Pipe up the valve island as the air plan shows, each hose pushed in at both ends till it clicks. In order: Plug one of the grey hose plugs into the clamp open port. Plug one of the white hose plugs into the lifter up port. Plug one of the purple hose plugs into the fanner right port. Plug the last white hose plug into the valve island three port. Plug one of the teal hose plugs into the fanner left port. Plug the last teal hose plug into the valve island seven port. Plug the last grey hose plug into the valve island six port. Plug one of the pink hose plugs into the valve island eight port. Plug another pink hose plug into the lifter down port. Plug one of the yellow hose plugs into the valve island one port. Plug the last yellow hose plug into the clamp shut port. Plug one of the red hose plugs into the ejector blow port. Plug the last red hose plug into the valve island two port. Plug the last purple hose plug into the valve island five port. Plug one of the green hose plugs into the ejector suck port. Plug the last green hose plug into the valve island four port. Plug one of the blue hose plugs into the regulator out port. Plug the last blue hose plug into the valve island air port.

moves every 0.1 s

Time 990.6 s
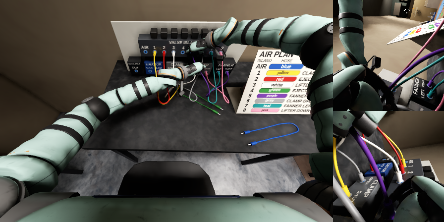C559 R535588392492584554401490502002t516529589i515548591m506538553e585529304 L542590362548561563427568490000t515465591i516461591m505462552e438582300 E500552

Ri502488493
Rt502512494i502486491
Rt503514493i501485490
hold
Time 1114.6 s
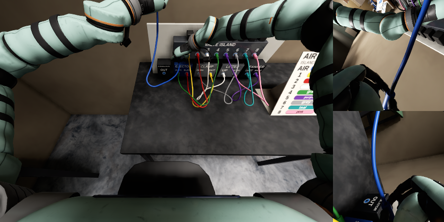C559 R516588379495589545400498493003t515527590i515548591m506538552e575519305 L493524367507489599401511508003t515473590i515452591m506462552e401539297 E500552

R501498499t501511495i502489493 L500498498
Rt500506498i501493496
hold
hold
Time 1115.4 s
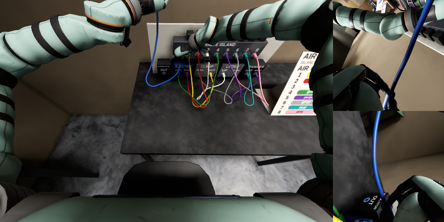C559 R516588380495589546400498493004t515527590i515548591m506538552e575519305 L493524367507489599401511508003t515473590i515452591m506462552e401539297 E500552

hold
hold
hold
hold
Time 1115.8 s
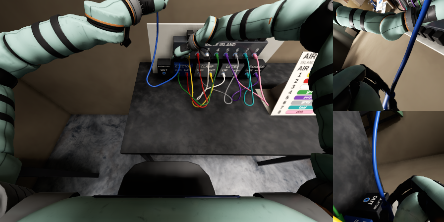C559 R516588380495589546400498493004t515527590i515548591m506538552e575519305 L493524367507489599401511508003t515473590i515452591m506462552e401539297 E500552

Lt500494498
hold
R501498499
R501498502
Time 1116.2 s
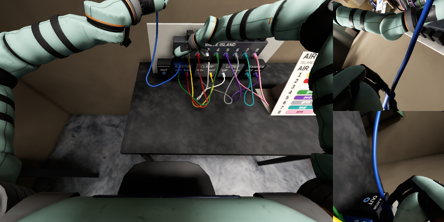C559 R516588380495589546400498493004t515527590i515548591m506538552e575519305 L493524367507489599401511508003t514473590i515452591m506462552e401539297 E500552

R500498505
R500497506
R500497504
hold
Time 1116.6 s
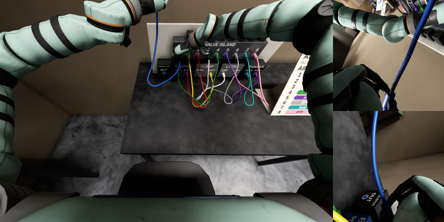C559 R516588383495589546400498493004t515527590i515548591m506538552e574521306 L493524367506489599401511508003t514473590i515452591m506462552e401539297 E500552

R501498499
hold
hold
R500499499
R500499500
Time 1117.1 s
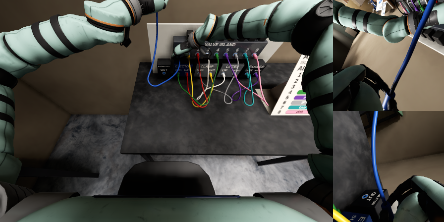C559 R517588383495589546400498493004t515527590i515548591m506538552e573521306 L493524367507489599401511508003t514473590i515452591m506462552e401539297 E500552

R500498501
R500498501
R500499501
R500498501
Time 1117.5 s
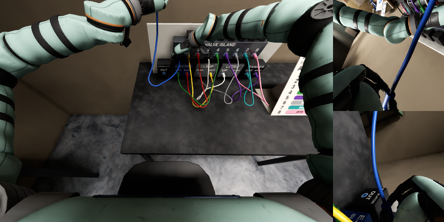C559 R517588385495589546400498493004t515527590i515548591m506538552e573522306 L493524367507489599401511508003t514473590i515452591m506462552e401539297 E500552

R500498500
R500498500
R500498501
hold
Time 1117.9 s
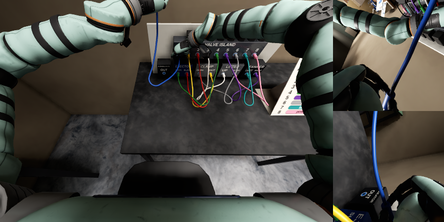C559 R516588386495589546400498493004t516527590i515548591m506538552e572523307 L493524367507489599401511508003t514473590i515452591m506462552e401539297 E500552

R501499500
hold
hold
hold
R500498500
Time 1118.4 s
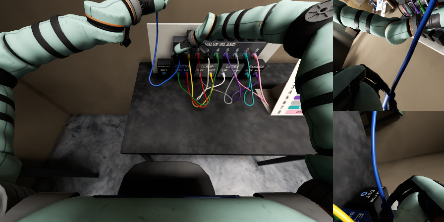C559 R516588386495589546400498493004t516527590i515548591m506538552e572523307 L493524367507489599401511508003t514473590i515452591m506462552e401539297 E500552

R500498502
R501499503t500508496
R501499502501500500500t500510495i502492495
R500499502t500512495i502490494
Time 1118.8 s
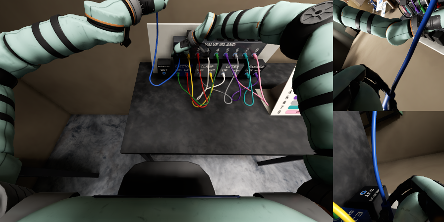C559 R517588387495589546400498493004t516527590i516548591m506538552e571524307 L493524368507489599401511508003t514473590i515452591m506462552e402539297 E500552

R500499503501500500500t500513494i502488493
R500499503t500514493i502487492
R500498503501500500500t500516492i502486491
R500498503
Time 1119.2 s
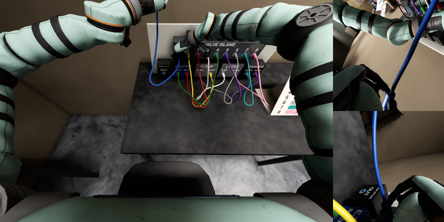C559 R516588388495588547400498493003t517527590i516548591m506538552e570526308 L493524368507489599401511508003t514473590i515452591m506462552e401539298 E500552

R501498504501500500500
R501498505502500500500
R501498505
R502498506
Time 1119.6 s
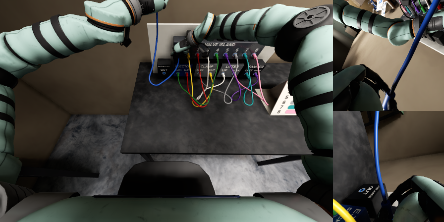C559 R516588390495587548400498493003t518528590i515548591m506538552e570526309 L493524368507489599401511508003t514473590i515452591m506462552e402539298 E500552

R502498506
hold
hold
hold
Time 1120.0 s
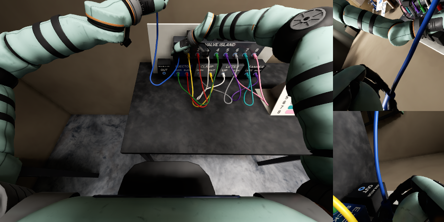C559 R516588390495587548400498493003t518528590i515548591m506538552e569527309 L493524368507489599401511508003t514473590i515452591m506462552e402539298 E500552

hold
hold
R501498500
R501498498
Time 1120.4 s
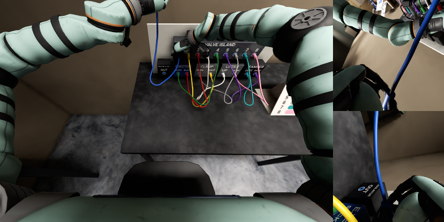C559 R516588390495587549400499493003t518528590i515548591m506538552e569527308 L493524368507489599401511508003t514473590i515452591m506462552e402539298 E500552

R501498496
R501498494
R500498494t499515492i504485490
R500497493t499513493i503486491
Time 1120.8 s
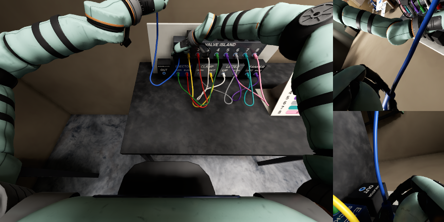C559 R517588388495587549400499493003t515528590i515548592m506538552e571525307 L493524367507489599401511508003t514473590i515452591m506462552e401539297 E500552

Rt500515492i503485489
hold
R499497495 Lt501493497
hold
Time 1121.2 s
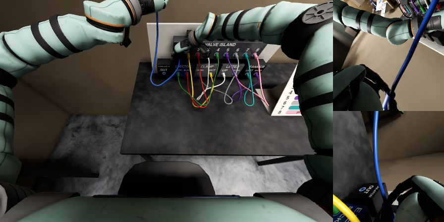C559 R517588388495587549400498493003t514528590i516548592m506538552e571524306 L493524367507489599401511508003t514473590i515452591m506462552e401539296 E500552

hold
R500498497
hold
hold
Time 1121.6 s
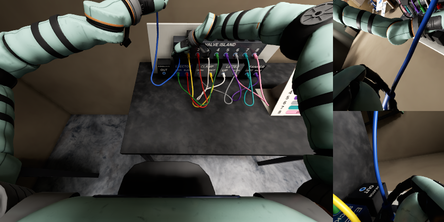C559 R517588388495587549400498493003t514528590i516548592m506538552e571525307 L493524367507489599401511508003t515473590i515452591m506462552e401539297 E500552

hold
Rt501509495i501490494
Rt500502499i500498499
Rt500499500i500501500
Rt500499500i500501500
